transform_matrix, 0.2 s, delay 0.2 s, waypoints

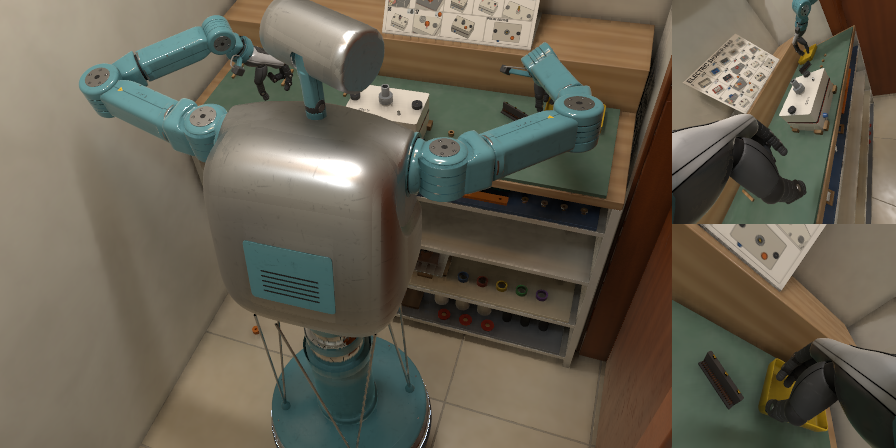R 656 -384 881, 0 0 -100, 94 -33 0, 30, tips 15 24 124, 21 69 125, 4 70 126. L 420 260 1003, -1 0 -100, -76 65 0, 28, tips 16 -17 125, 15 -76 126, 6 -43 74. Base. Camera -765 -413 1984, 60 29 -74, 32 -94 -10
right matrix: 0.333 0.943 0.001 0.656 0.943 -0.333 -0.001 -0.384 -0.001 0.002 -1.000 0.881; gripper: 0.030; thumb: 0.015 0.024 0.124; index: 0.021 0.069 0.125; middle: 0.004 0.070 0.126
left matrix: -0.648 -0.762 -0.007 0.420 -0.762 0.648 -0.002 0.260 0.006 0.004 -1.000 1.003; gripper: 0.028; thumb: 0.016 -0.017 0.125; index: 0.015 -0.076 0.126; middle: 0.006 -0.043 0.074
base: 0.000 0.000 0.000

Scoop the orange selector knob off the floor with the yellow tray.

right matrix: 0.125 0.992 0.002 0.646 0.992 -0.125 -0.002 -0.441 -0.001 0.002 -1.000 0.873; gripper: 0.031
left matrix: -0.650 -0.759 -0.005 0.419 -0.760 0.650 0.002 0.260 0.001 0.005 -1.000 1.003; thumb: 0.015 -0.016 0.125; middle: 0.006 -0.043 0.073
